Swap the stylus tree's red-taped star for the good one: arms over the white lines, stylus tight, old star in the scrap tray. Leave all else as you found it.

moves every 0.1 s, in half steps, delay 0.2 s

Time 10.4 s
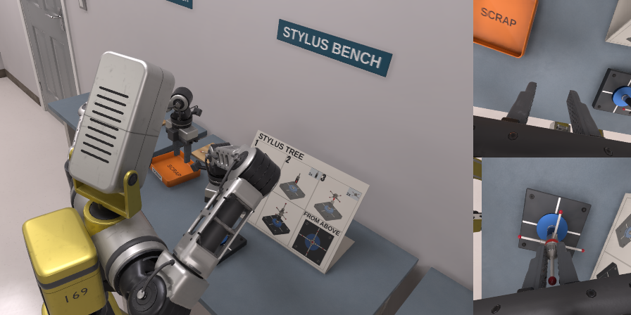C534 R500701468500600500513500599015e518616405 L467686519500600500570500428045e398652523

R500500500500392500500
R500498500500392500500
R500498500500390500500
R500498500500390500500e515520498
R500498500500392500500
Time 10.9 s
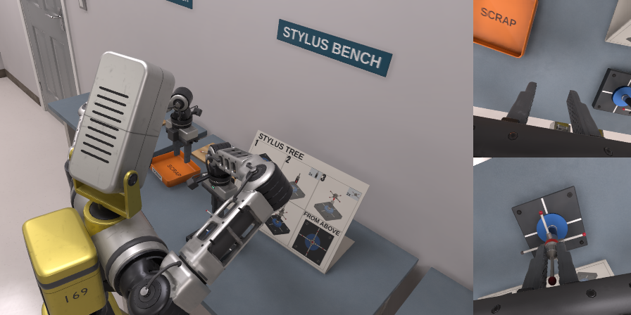C534 R500700468500600500422500563015e525623404 L467686518500600500570500428045e398652523

R500498500500392500500
R498496499500390500500
R498496501500390500500
R498496501500390500500
R498496501500390500500
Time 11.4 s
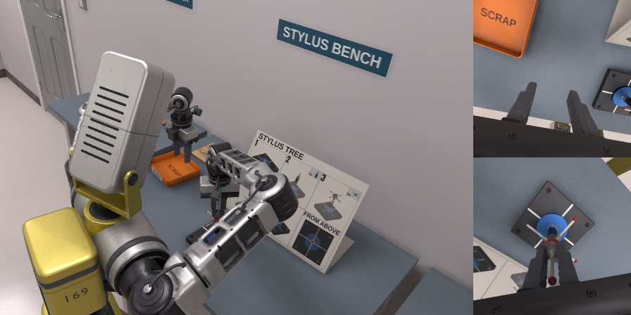C534 R500700468500600500405500467015e529629403 L467686519500600500570500428045e398652523

R498496501500392500500e506514500
R498496501500392500500
R498496501500390500500
R498496501500390500500
R498496501500390500500
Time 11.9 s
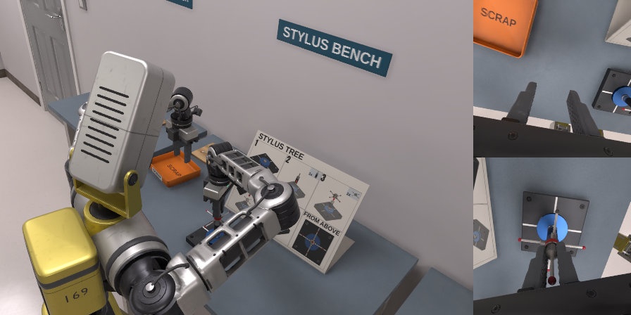C534 R500700468500600500477500403015e531634403 L467686519500600500570500428045e398652523

R498494501500390500500
R498494499500390500500e502508501
R498494499500392500500
R498494499500392500500
R498494499500390500500
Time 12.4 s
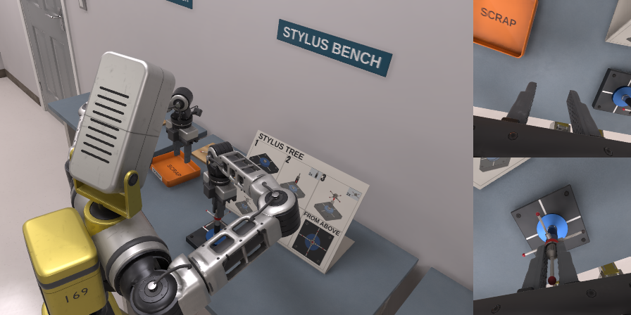C534 R500700468500600500571500429015e532638403 L467686519500600500570500428045e398652523

R498494499498398499500
R498494499498436499500
R498494499500476500500
hold
hold
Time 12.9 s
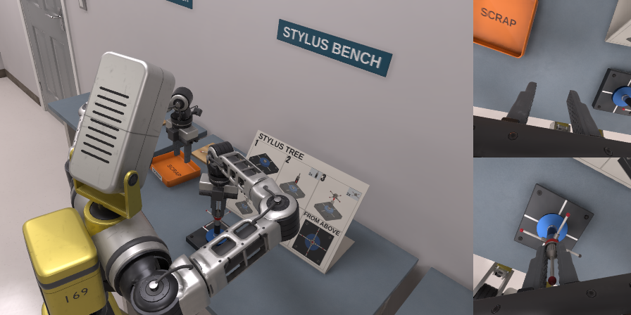C534 R500700468500600500600500491015e533641404 L467686519500600500570500428045e398652523

R500500500
hold
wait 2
R498500499500500500514
R498500499500500500510
hold
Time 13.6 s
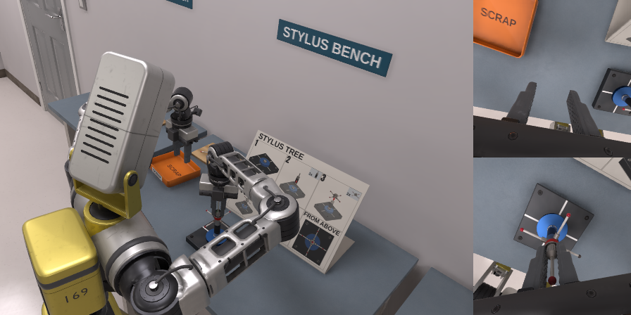C534 R500700468500600500600500491019e533641404 L467686518500600500570500428045e398652523

hold
R502500499500502500500
R501498498500536500500
R501496498500578500500
R500496500500602500500
R500498500500608500500
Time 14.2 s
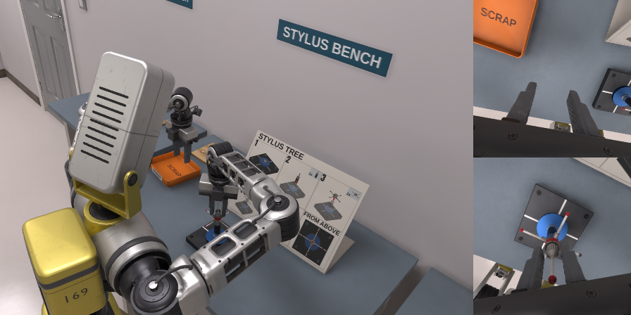C534 R500700468500600500596500473025e533640403 L467686518500600500570500428045e398652523

R499500502500608500500
R500502500500608500500
R500502500500608500500e497484497
R500500500502608501500
R500498500502608501500
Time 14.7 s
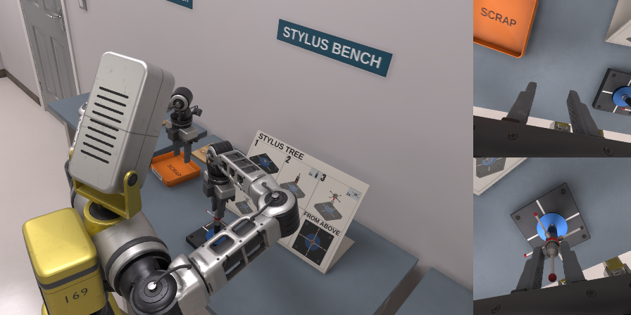C534 R500700468500600500530500405025e532637404 L467686518500600500570500428045e398652523

R500500500500608500500
R500500500500608500500e491478502
R500500500500608500500
R500500500500608500500
R500500500500608500500
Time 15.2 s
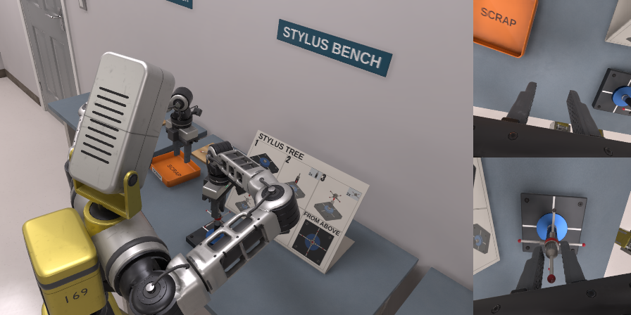C534 R500700468500600500436500424025e530632403 L467686519500600500570500428045e398652523

R500500500502608501500
R500500500502608501500e488474499
R502502501500608500500
R500500500500608500500
R498500499500608500500
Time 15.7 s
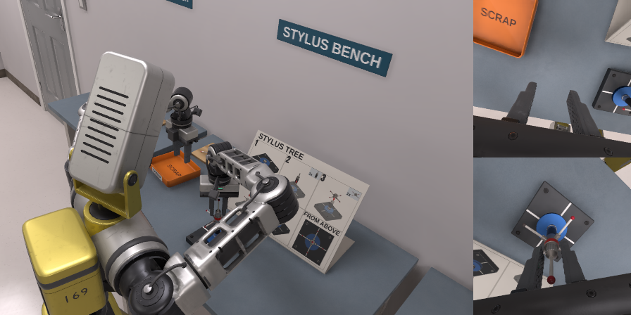C534 R500700468500600500400500503025e528628403 L467686518500600500570500428045e398652523

R500500500500608500500
R500500500500608500500
R500500500500608500500
R500500500500608500500
R500500500500608500500e474470503
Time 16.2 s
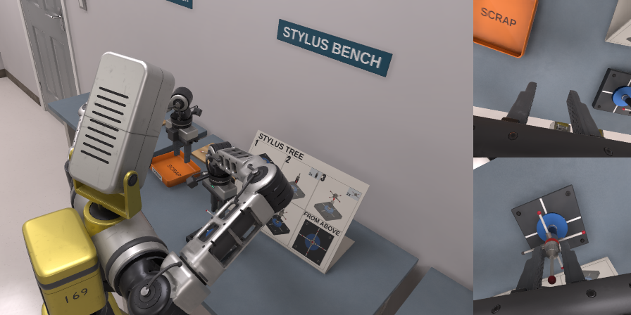C534 R500700468500600500458500591025e523621404 L467686518500600500570500428045e398652523

R500500500502608501500
R500500500500604500500
R500500500500572500500
R500500500500530500500
hold
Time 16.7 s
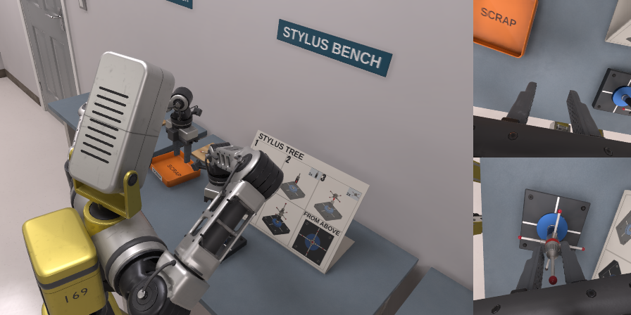C534 R500700468500600500544500590025e517615405 L467686518500600500570500428045e398652523

R500500500500500500475
hold
hold
hold
R498500499500496500500
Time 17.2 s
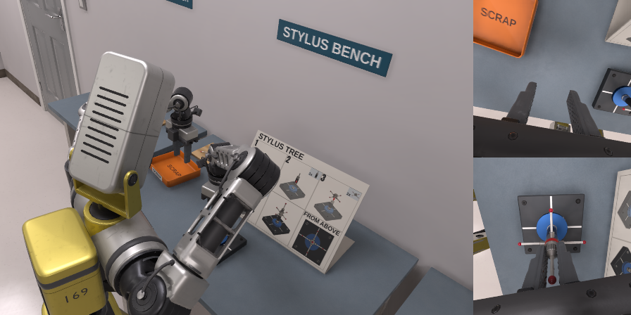C534 R500700468501600500556500583015e516614405 L467686518500600500570500428045e398652523

R498500499500462500500
R500500500500420500500
R500500500500396500500
R498500499500392500500
R498500499500392500500
R500500500499390502500
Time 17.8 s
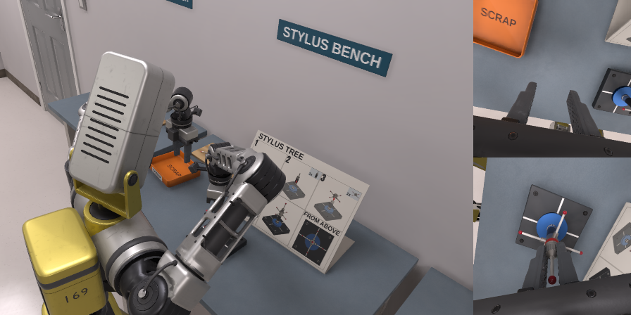C534 R500700468501600500510500599014e520617404 L467686518500600500570500428045e398652523

R500500500500390500500
R498500499500392500500
R500498500500392500500
R500498500498390499500
R500498500498390499500e508518500
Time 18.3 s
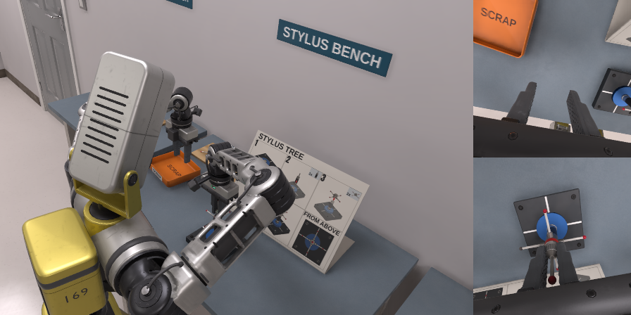C534 R500700468500600501416500554014e527626403 L467686519500600500570500428045e398652523

R498498499500390500500
R498498499500392500500
R498498499500392500500
R498498499500390500500
R498496499500390500500
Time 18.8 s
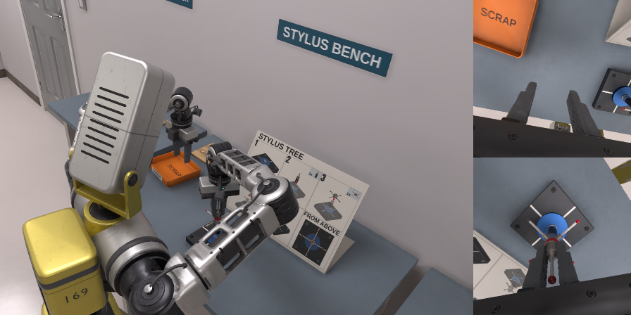C534 R500700468500600500410500457014e530632403 L467686519500600500570500428045e398652523

R498496499500390500500
R498496499500390500500e504510501
R498496499500390500500
R500496500500392500500
R500496500500392500500
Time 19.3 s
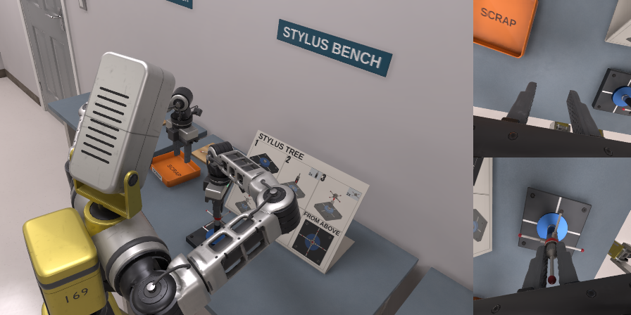C534 R500700468500600500490500401014e532636403 L467686519500600500570500428045e398652523

R500496500500390500500
R500496500500390500500
R500496500500390500500
R500496500500390500500
R500496500501394498500
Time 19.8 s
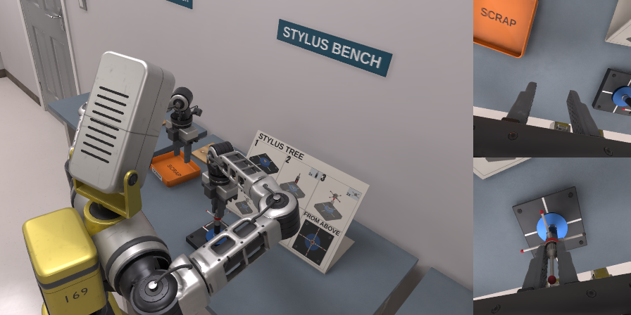C534 R500700468500600500579500438014e533641404 L467686519500600500570500428045e398652523

R500496500501428498500
R500496500500470500500
hold
hold
R500500500
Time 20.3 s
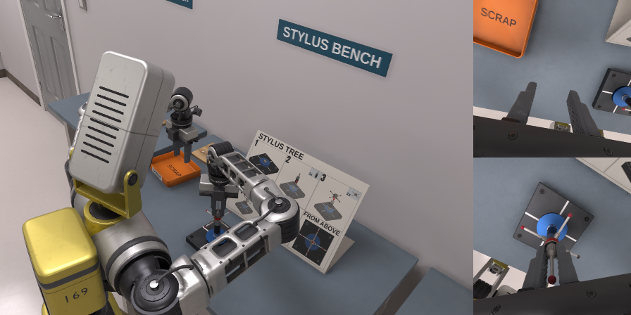C534 R500700468500600500600500497014e533643404 L467686519500600500570500428045e398652523

hold
hold
hold
R500500500500500500514
R500500500500500500510
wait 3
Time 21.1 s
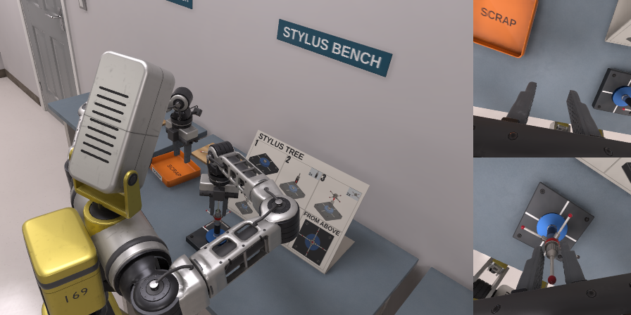C534 R500700468500600500600500497024e533643404 L467686518500600500570500428045e398652523

R500498500500528500500
R498496499500572500500
R498496499500600500500
R498498499500608500500
R500500500500610500500
R500502500500610500500
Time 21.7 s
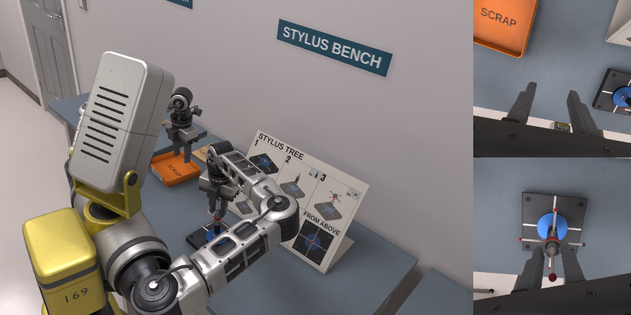C534 R500699468500600500578500437024e533641404 L467686518500600500570500428045e398652523

R500500500500610500500
R500500500500608500500e496482499
R500500500500608500500
R500500500500610500500
R500502500502610501500
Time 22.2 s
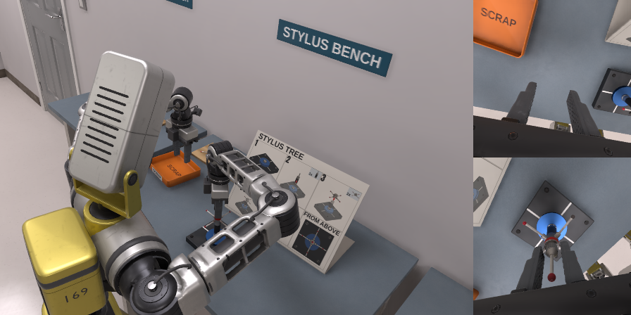C534 R500700468500600500488500401024e532637404 L467686518500600500570500428045e398652523

R502502501500610500500
R502500501500610500500
R500500500500608500500e492478500
R498500499500608500500
R500500500500610500500
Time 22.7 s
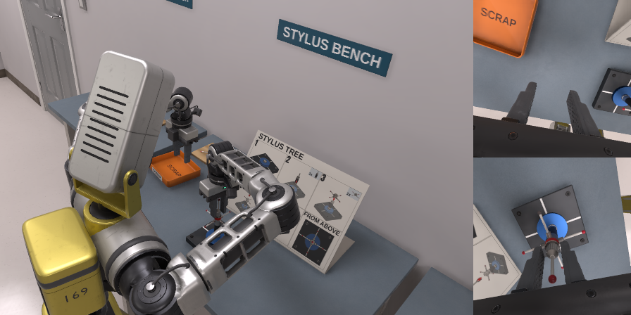C534 R500700468500600500414500449024e531635404 L467686518500600500570500428045e398652523

R500500500500610500500
R501500498500610500500
R499500498500608500500
R500500500500608500500e485474500
R499500502500610500500
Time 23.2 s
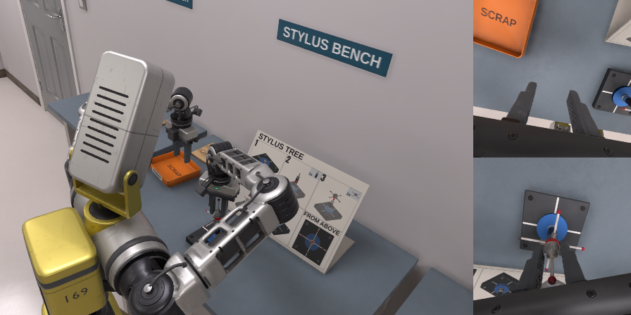C534 R500700467500600500416500555024e528628403 L467686518500600500570500428045e398652523

R499500502500610500500
R500500500500610500500
R500500500500610500500
R500500500500608500500
R500500500500608500500
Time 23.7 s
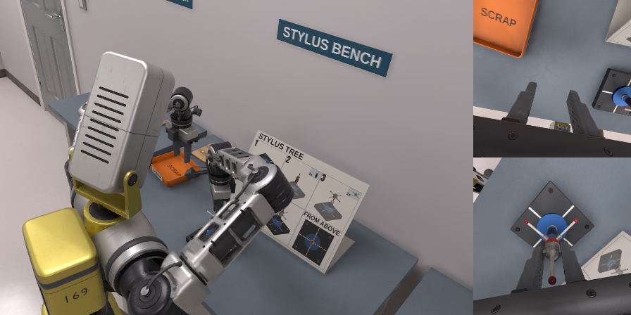C534 R500700468500600500503500600024e524621404 L467686518500600500570500428045e398652523

R502502501500582500500
R502500501500538500500
R500500500
R500500500500500500475
hold
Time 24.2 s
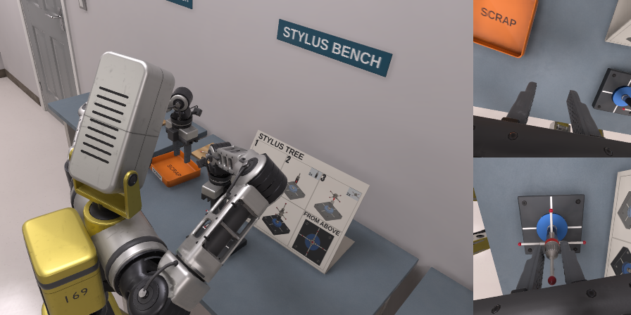C534 R500700468500600500556500583024e520618404 L467686518500600500570500428045e398652523

R500500500
hold
hold
R500500500500472500500
R500500500500428500500
R500500500500400500500
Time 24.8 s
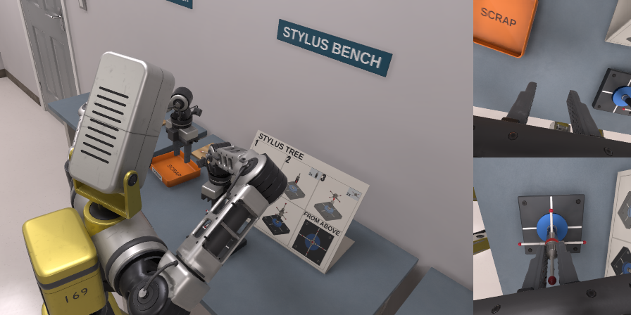C534 R500700468500600500554500584015e520618404 L467686518500600500570500428045e398652523

R500500500500392500500
R498500499500390500500
R498500499500390500500
R498498499500390500500
R500498500500390500500e511516499
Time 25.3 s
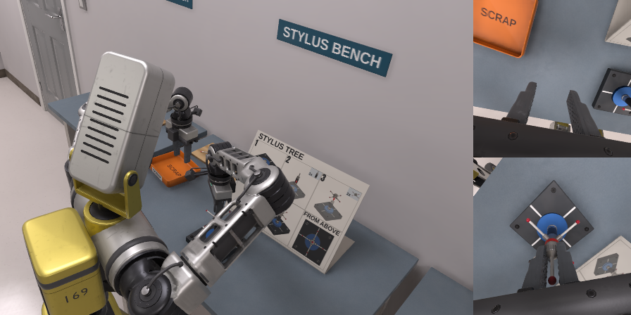C534 R500700468500600500456500590015e526625404 L467686518500600500570500428045e398652523

R500498500500392500500
R500498500500392500500
R500498500500390500500
R498496499500390500500
R498496499500392500500
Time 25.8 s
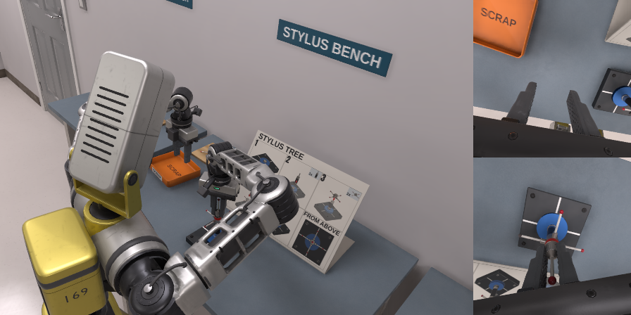C534 R500700468500600500400500510015e529631403 L467686519500600500570500428045e398652523

R499498498500392500500
R499496498500390500500
R498496499500390500500
R498496499500390500500
R498496499500390500500e502508501
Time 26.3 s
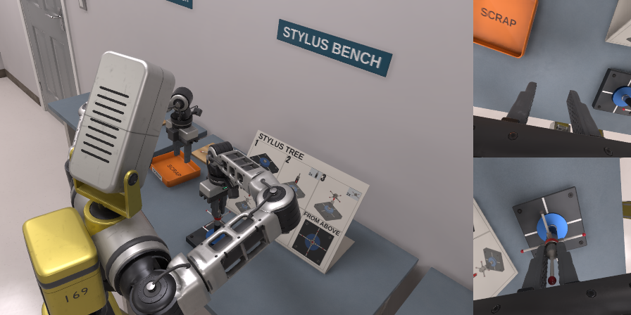C534 R500700468500600500439500421015e532636403 L467686519500600500570500428045e398652523

R500496500500390500500
R500496500500390500500
R500496500500392500500
R498496499500392500500
R498494499500390500500
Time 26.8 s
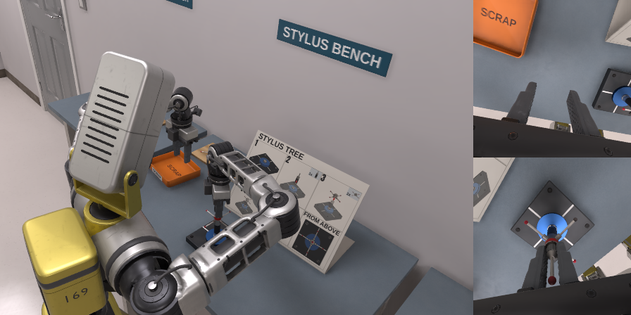C534 R500700468500600500535500406015e532640403 L467686519500600500570500428045e398652523

R498494499500390500500
R498494499500390500500
R498494499500392500500
R500494500500420500500
R501494498500462500500
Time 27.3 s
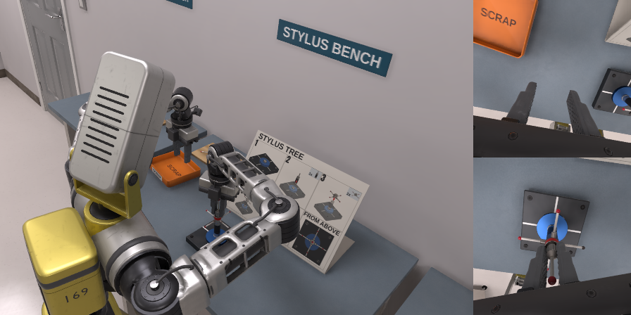C534 R500700468500600500598500480015e533643404 L467686519500600500570500428045e398652523

hold
hold
R500500500500500500500
hold
hold
hold
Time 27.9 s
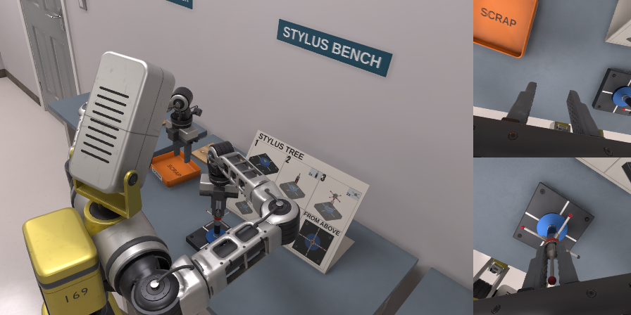C534 R500700468500600500600500497015e533644404 L467686518500600500570500428045e398652523

R501500498500500500515
R501500498500500500510
R500500500500506500500
R500498500500542500500
R498496499500582500500
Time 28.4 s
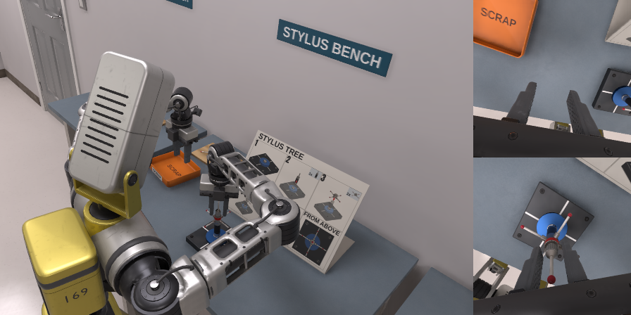C534 R500700468500600500600500495025e533644404 L467686518500600500570500428045e398652523

R498496499500604500500
R500500500500608500500
R502500501500608500500
R500498500500610500500
R500498500500610500500
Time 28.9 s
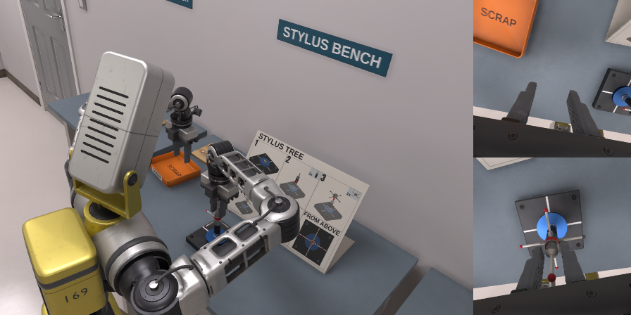C534 R500699468500600500559500419025e533642403 L467686518500600500570500428045e398652523

R500500500500610500500e496482499
R500502500500610500500
R499500502500608500500
R499502502500608500500
R500500500502610501500
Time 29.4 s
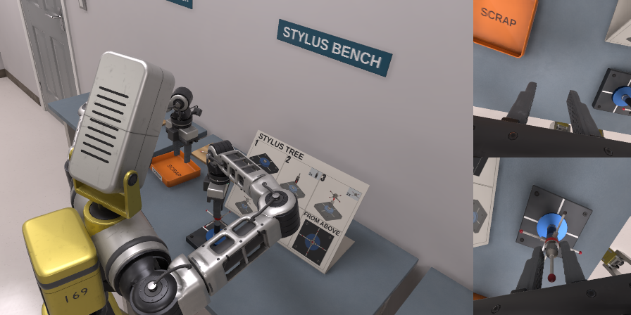C534 R500699468500600500462500407025e532638404 L467686518500600500570500428045e398652523

R500500500502610501500
R500502500500608500500
R500502500500608500500e492478500
R498500499500610500500
R499500498500610500500
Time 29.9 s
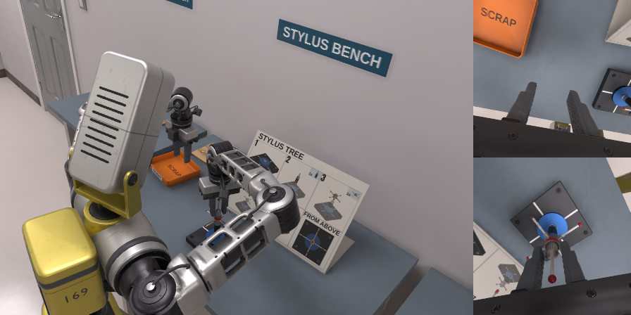C534 R500700468500600500402500483025e531634403 L467686518500600500570500428045e398652523

R500500500500608500500
R500500500500608500500
R500500500500610500500
R500502500500610500500
R500500500500610500500
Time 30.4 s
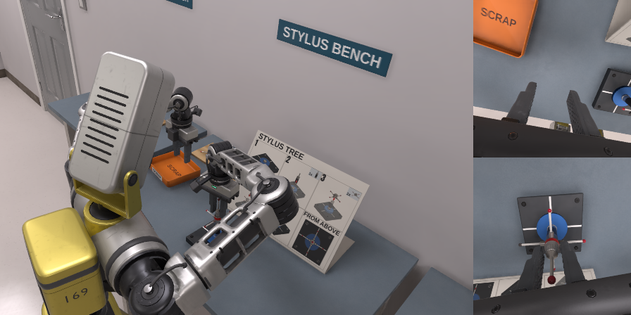C534 R500700468500600500433500575025e528629403 L467686518500600500570500428045e398652523

R500500500500608500500
R500500500500608500500
R500500500500610500500e481470501
R502500501500604500500
R500500500500568500500
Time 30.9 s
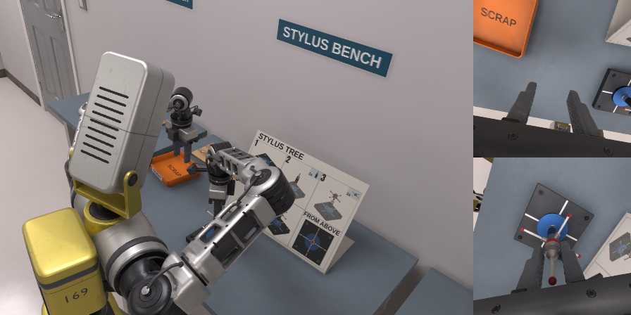C534 R500700468500600500528500596025e524622404 L467686518500600500570500428045e398652523

R500500500500526500500
hold
R500500500500500500475
hold
hold
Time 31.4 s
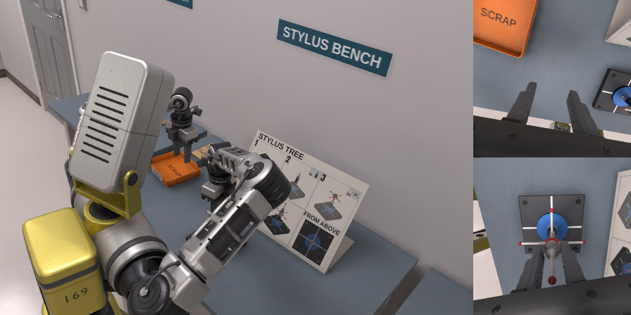C534 R500700468500600500556500583015e523620404 L467686518500600500570500428045e398652523

hold
R500500500500494500500
R500500500500458500500
R500500500500418500500
R500498500500396500500
R500498500500392500500
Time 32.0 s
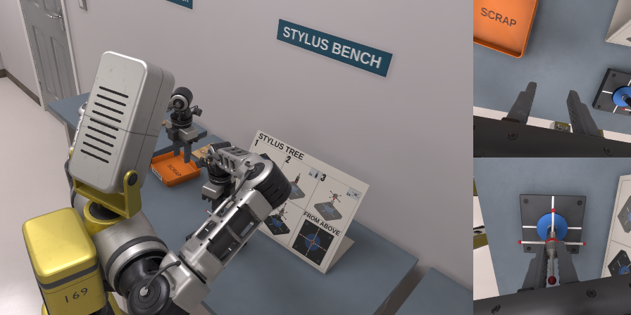C534 R500700468500600500537500593015e524622404 L467686518500600500570500428045e398652523

R500498500500392500500
R500498500500390500500
R500498500500390500500
R500498500500392500500
R500498500500392500500
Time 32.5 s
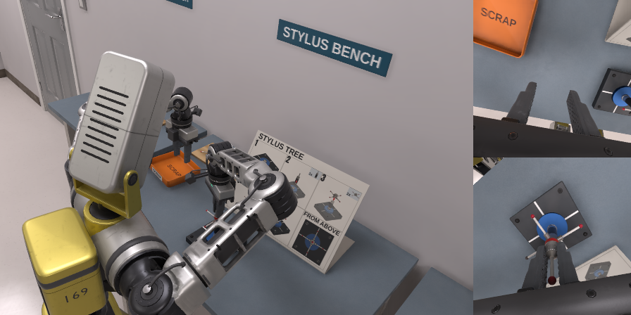C534 R500700468500600500441500581015e528629404 L467686519500600500570500428045e398652523

R500498500500390500500
R500496500500390500500
R500496500500390500500
R500496500500390500500
R500496500500392500500e502508501
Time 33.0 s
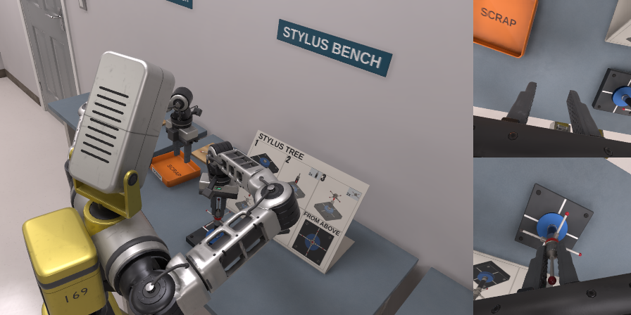C534 R500700468500600500400500493015e531635403 L467686519500600500570500428045e398652523

R498496499500392500500
R498496499500390500500
R498496499500390500500
R500496500500390500500
R500496500500390500500
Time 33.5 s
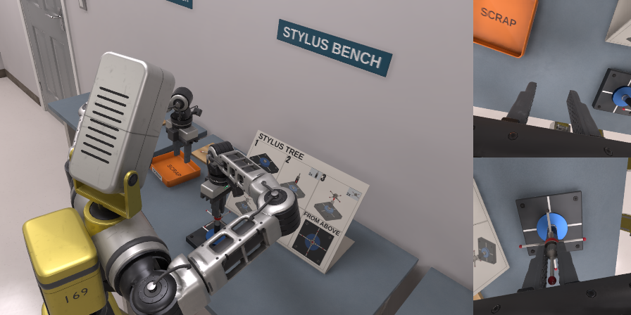C534 R500700468500600500453500412015e532638403 L467686519500600500570500428045e398652523

R500496500500392500500
R500496500501392498500
R500496500501390498500
R500496500500390500500
R500496500500390500500
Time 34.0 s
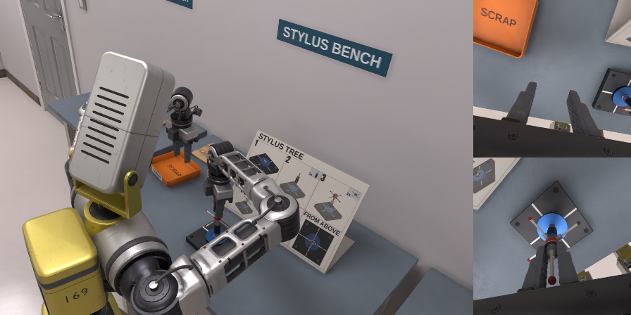C534 R500700468500600500550500413015e533642404 L467686519500600500570500428045e398652523

R500494500500390500500
R498494499500396500500e500498500
R498494499500432500500
hold
R498494499500494500500
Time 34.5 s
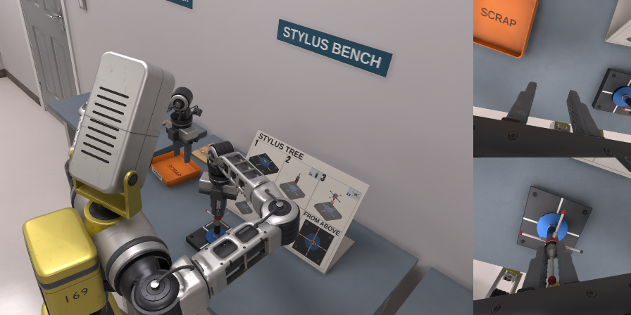C534 R500700468500600500600500491015e533644404 L467686519500600500570500428045e398652523

hold
hold
R500500500
hold
hold
hold
